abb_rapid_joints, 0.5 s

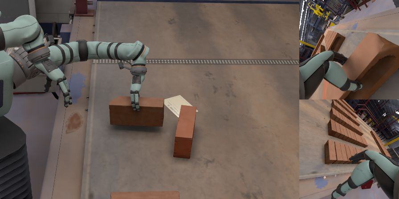R joints 154 35 -91 88 -106 99 -127, 461 86 389, 0 0 -100, 100 0 0, 81, tips 13 -10 103, 18 89 104, 3 89 105. L joints -14 73 42 100 136 -94 -33, 393 515 126, 15 6 -99, -57 82 -4, 55, tips 15 -6 105, 17 -74 105, 3 -74 105. Torso joints 155. Camera 1376 -595 1111, -54 65 -54, 75 66 4
T_ROB_R: MoveAbsJ [153.7,34.9,-91.3,87.8,-105.9,98.9,-126.7], vmax, fine, tool0;
T_ROB_R: g_MoveTo 80.6;
T_ROB_R: Set_thumb [12.6,-10.2,103.3];
T_ROB_R: Set_index [17.8,89.0,104.3];
T_ROB_R: Set_middle [3.4,89.5,105.3];
T_ROB_L: MoveAbsJ [-14.0,73.0,42.5,100.1,136.4,-94.1,-33.4], vmax, fine, tool0;
T_ROB_L: g_MoveTo 55.4;
T_ROB_L: Set_thumb [15.0,-6.4,104.6];
T_ROB_L: Set_index [17.2,-74.3,105.4];
T_ROB_L: Set_middle [3.4,-74.5,105.5];
Set_torso [155.1];

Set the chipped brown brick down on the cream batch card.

T_ROB_R: MoveAbsJ [153.4,35.3,-91.3,88.6,-106.0,98.7,-126.3], vmax, fine, tool0;
T_ROB_L: MoveAbsJ [-18.0,72.0,49.1,91.5,127.1,-89.6,-25.8], vmax, fine, tool0;
T_ROB_L: g_MoveTo 40.7;
T_ROB_L: Set_thumb [16.1,-47.3,93.3];
T_ROB_L: Set_index [16.7,-45.1,100.3];
T_ROB_L: Set_middle [3.6,-58.8,102.4];
Set_torso [156.4];
